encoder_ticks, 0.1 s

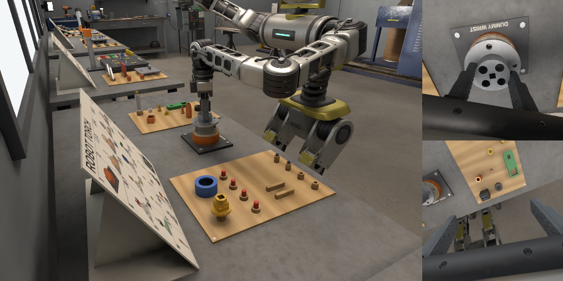R joints 135 60 -102 103 -62 111 -124, 368 -292 1141, 0 0 -100, -17 -99 0, 110. L joints 76 13 -78 92 77 -99 55, 420 -2 889, -1 0 -100, 37 93 0, 49. Torso joints 368. Base. Camera 814 836 1236, -40 -81 -44, -89 45 -2
3582,2728,891,3216,1347,3317,634,110,2914,2197,1165,3098,2925,916,2677,49,368,0,0,2048

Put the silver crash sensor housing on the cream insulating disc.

3582,2729,891,3217,1347,3317,634,110,2912,2197,1163,3098,2922,918,2676,39,368,0,0,2048
